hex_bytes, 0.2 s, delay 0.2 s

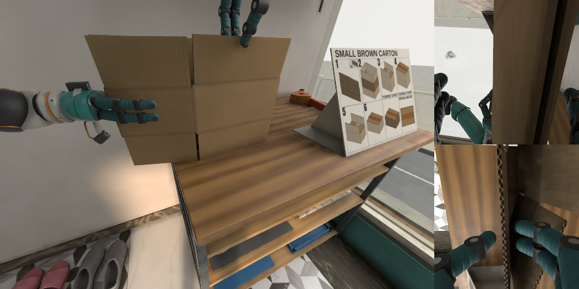R 43 -24 359, -4 100 8, -44 -9 89, 21, tips 0 -20 145, 12 18 146, -12 18 147. L -141 89 322, 96 0 29, -29 0 96, 126, tips 0 75 146, 12 -74 147, -12 -75 147. Base. Head -3 32. Camera 257, 0 53 85, 100 0 0

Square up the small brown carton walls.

7FB8038BF800800800D8F8007E681E80083280C80081B80E800800800800800800000800800800800800800800800800800800800800800
